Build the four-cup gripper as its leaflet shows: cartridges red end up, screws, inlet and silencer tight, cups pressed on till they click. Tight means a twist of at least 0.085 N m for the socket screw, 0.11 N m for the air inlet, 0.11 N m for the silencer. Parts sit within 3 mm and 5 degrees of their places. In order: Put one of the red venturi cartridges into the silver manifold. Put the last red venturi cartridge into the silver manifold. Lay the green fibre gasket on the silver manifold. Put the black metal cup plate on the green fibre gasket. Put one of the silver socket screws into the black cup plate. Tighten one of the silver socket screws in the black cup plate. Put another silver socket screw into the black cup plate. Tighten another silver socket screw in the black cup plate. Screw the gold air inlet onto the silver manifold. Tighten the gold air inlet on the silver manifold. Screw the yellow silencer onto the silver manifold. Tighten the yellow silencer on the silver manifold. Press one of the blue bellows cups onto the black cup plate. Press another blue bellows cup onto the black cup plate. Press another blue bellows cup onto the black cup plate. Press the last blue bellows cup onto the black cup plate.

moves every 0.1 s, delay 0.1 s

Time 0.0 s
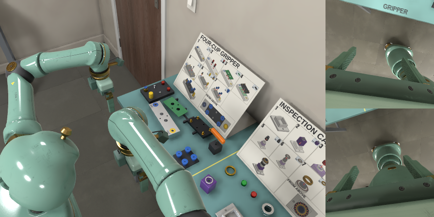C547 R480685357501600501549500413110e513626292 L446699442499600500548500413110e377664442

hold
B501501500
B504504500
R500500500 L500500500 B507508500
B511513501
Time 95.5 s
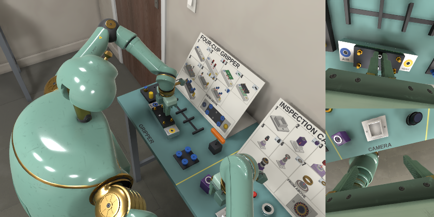C547 R547710343500600500550500413110e530666273 L505746469500600500520500402009e448656499

L500499500501524500500
hold
hold
hold
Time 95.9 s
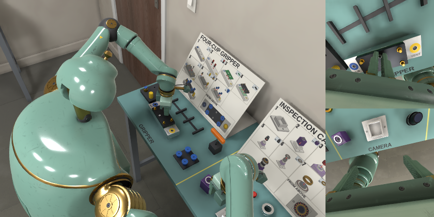C547 R547710343500600500550500413110e530666273 L505746469500600500488500401009e449656499

L500499500500500499510
hold
hold
L499500500
L499500500500487500500
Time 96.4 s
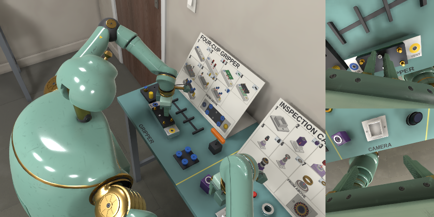C547 R547710343500600500550500413110e530666273 L505746469500600500488500401019e449656499

L499499500500463500500
L499498499499446500500
L500499499499440500500
L499500500500440500500
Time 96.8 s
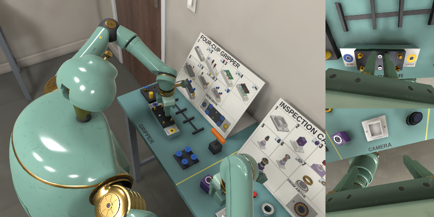C547 R547710343500600500550500413110e530666273 L505746469500600500543500410019e448658500

L500499500500440500500e498503502
L499499500500440500500
L500499500500440499500
L500500500500439499500
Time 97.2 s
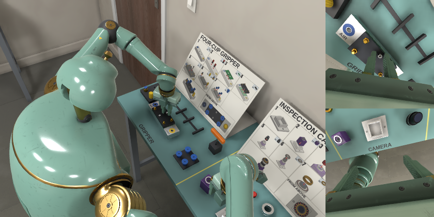C547 R547710343500600500550500413110e530666273 L505746469500600501599500485019e447660500

L499500500499439499500
L500500500499439499500e498505502
L499500500499439500500
L500499499500440500500
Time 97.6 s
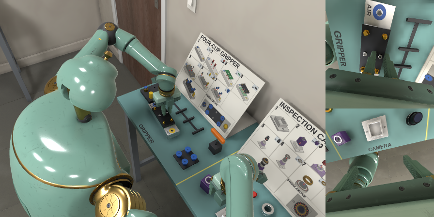C547 R547710343500600500550500413110e530666273 L505746469500600500581500559019e446662502

L500499499500440500500
L499500500500440500500
L499500500500440500500
L500500500500440500500
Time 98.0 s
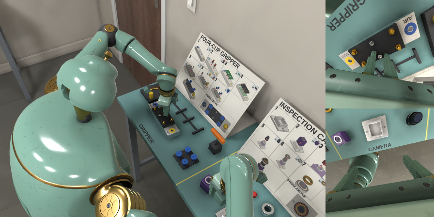C547 R547710343500600500550500413110e530666273 L505746469500600500507500600019e446666503

L500499500500439499500
L499500500500440499500e497506502
L499500499500440500500
L500500499500439500500
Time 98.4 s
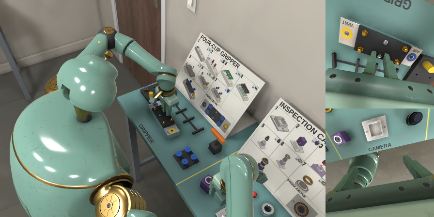C547 R547710343500600500550500413110e530666273 L505746469500600500427500569019e445669503

L500500500500440500500
L499500500499440500500
L500500500499440500500
L500500500500440500500
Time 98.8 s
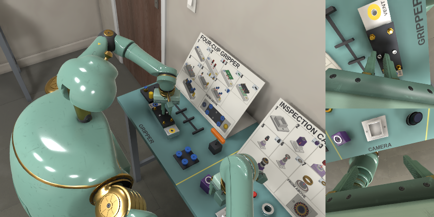C547 R547710343500600500550500413110e530666273 L505746469500600500401500488019e444674504

L499500500500440500500e498508501
L499500500500440500500
L500500500500440500500
L500501499500453500500
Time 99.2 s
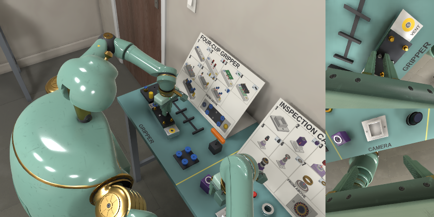C547 R547710343500600500550500413110e530666273 L505746469500600500446500416019e443678504

L500500499500476500500
L499499500500493500481
hold
hold
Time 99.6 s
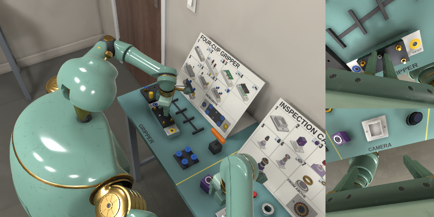C547 R547710343500600500550500413110e530666273 L505746469500600500476500403009e443680504

hold
L499500500500514500500
L499500500500537500500
L499500500500553500500e503488499
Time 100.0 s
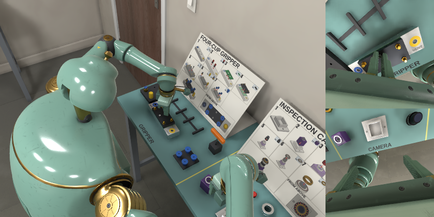C547 R547710343500600500550500413110e530666273 L505746469500600500453500412009e443679504

L499500500501559500500
L499500500501561500500
L499500500501561500500
L499500499500560500500
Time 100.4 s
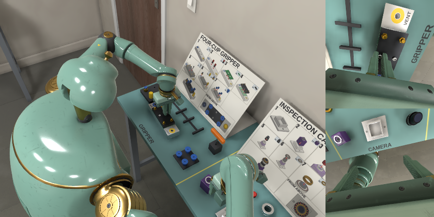C547 R547711343500600500550500413110e530666273 L505746469501600500401501490009e444674504

L499500499500560501500
L499500499501560501500e505488497
L499500499501560500500
L499500500500561500500
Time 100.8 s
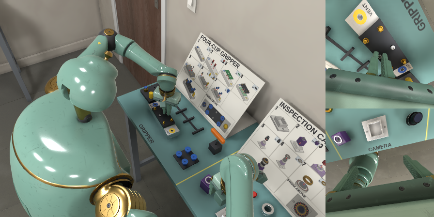C547 R547710343500600500550500413110e530666273 L505746469500600501421500562009e445669503

L499500500500560500500
L499500500500560500500
L498500500501561500500
L498500500501560501500e503488497
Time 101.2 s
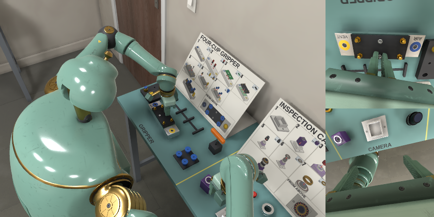C547 R547711343500600500550500413110e530666273 L505746469501600500497500600009e445666503

L498500500501560501500
L498500500500560501500
L499500500500561500500
L499499500501560500500
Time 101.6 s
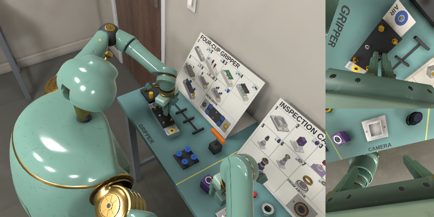C547 R548711343500600500550500413110e530666273 L505746469500600500576500565009e446663502

L499499500501560500500
L499499500501560501500
L499499500501560501500
L499499500501560501500
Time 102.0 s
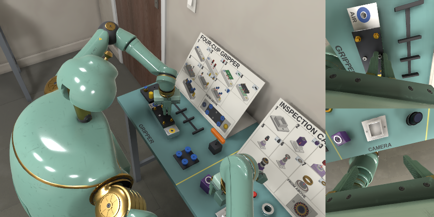C547 R547710343500600500550500413110e530666273 L505746469500600500599500484009e447660501

L499499500500560500500
L499499500500561500500e502492497
L499499500501561500500
L499499500501561501500
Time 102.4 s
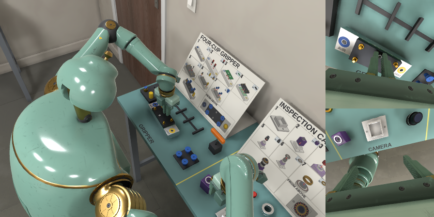C547 R547710343500600500550500413110e530666273 L505746469501600500550500414009e448657500

L499499500501560501500
L499499500501546500500
L499499500500524500500
L499499500500507500500
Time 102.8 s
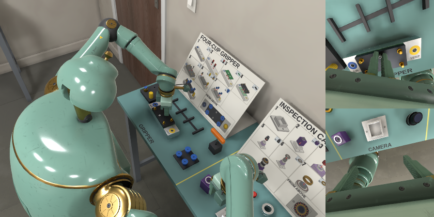C547 R547710343500600500550500413110e530666273 L505746469500600500488500401009e449656499

hold
hold
L499499500500500500510
L499499500500500500509
hold
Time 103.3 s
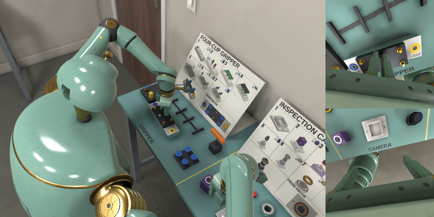C547 R547710343500600500550500413110e530666273 L505746469500600500488500401019e448656499

hold
L500500500500489500500
L500499500500470500500
L500499500500456500500
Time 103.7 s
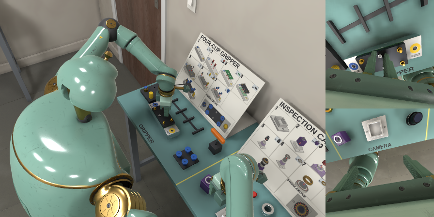C547 R547710343500600500550500413110e530666273 L505746469500600500499500400018e448657499

L500499499500451500500
L500500499500450500500e501502500
L500500500500451500500
L499500500500461499500
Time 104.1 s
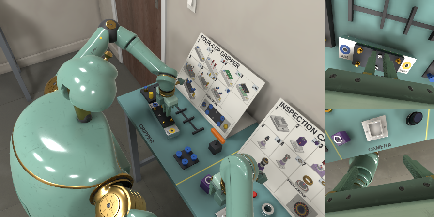C547 R547710343500600500550500413110e530666273 L505746469500600501571501429018e448658499

L499500500500480499500
L499500500499495500482
L500500500
hold
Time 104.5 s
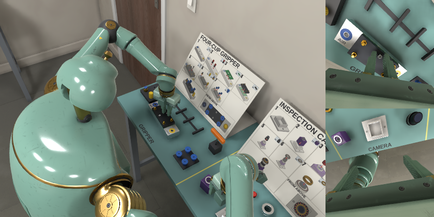C547 R547710343500600500550500413110e530666273 L505746469500600500582500443009e448659500

hold
L500500500501511500500
L500500500501530500500
L500499500500544500500
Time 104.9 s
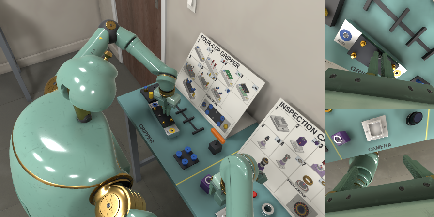C547 R547710343500600500550500413110e530666273 L505746469500600500575500434009e448658500

L500499500500548500500
L500499500500549500500
L500499500501550500500
L499499499501539500500
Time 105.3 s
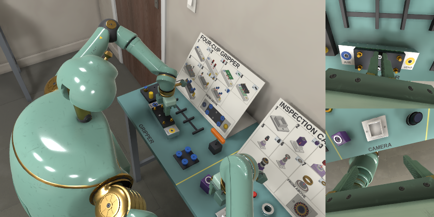C547 R547710343500600500550500413110e530666273 L505746469500600500515500401009e449657499

L499499499500520500500
hold
hold
hold
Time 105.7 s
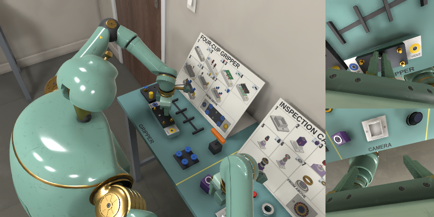C547 R547710343500600500550500413110e530666273 L505746469500600500488500401009e449656499

hold
L499499500500500500510
L499498500500500500509
L499493500
L499488501500496500516
L494485510500482500500
